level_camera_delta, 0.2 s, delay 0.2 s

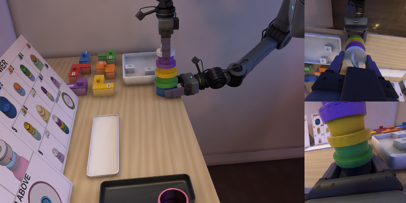R 34 537 1024, -98 9 -18, -18 0 98, 81. L 37 382 1025, 0 100 0, 2 0 -100, 66. Base. Camera 557, -2 50 86, 100 3 0

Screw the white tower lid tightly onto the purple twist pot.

R500500500500500500491 L500502500500566501496 B500500500
